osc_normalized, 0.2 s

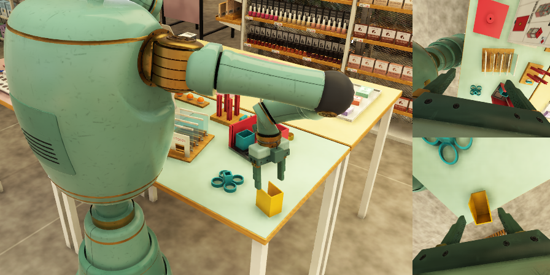R 314 -331 102, -5 -13 -99, 93 -35 0, 72. L 317 120 327, 0 0 -100, 100 0 0, 110. Base. Camera -552 -787 831, 67 53 -52, 62 -78 0

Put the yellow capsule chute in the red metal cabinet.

[-0.008, -0.007, -0.113, 0.000, 0.000, 0.000, -0.31, 0.000, 0.000, 0.000, 0.000, 0.000, 0.000, -1.00, 0.000, 0.000, 0.000]
